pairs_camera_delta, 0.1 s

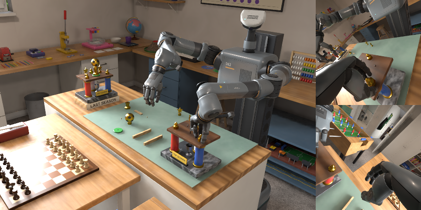R -17 -17 1391, -2 91 41, -54 33 -78, 30, tips 17 24 124, 26 70 124, 6 70 124, -13 40 67. L 180 136 1237, -3 90 43, 20 42 -88, 31, tips 18 -22 123, 26 -70 124, 6 -69 125, -13 -41 60. Base. Camera 799, 2 -91 -40

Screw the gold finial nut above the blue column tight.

R: position x=+0 y=+0 z=+0 grip=-1 thumb thumb_x=+0 thumb_y=+0 thumb_z=+0 index index_x=+0 index_y=+0 index_z=+0 middle middle_x=+0 middle_y=+0 middle_z=+0 ring ring_x=+0 ring_y=+0 ring_z=+0 | L: position x=+0 y=+0 z=+0 thumb thumb_x=-1 thumb_y=-2 thumb_z=+0 index index_x=+0 index_y=-1 index_z=+0 middle middle_x=+0 middle_y=-2 middle_z=+0 ring ring_x=+0 ring_y=+1 ring_z=+5 | base forward=+0 left=+0 turn_left=+0.0
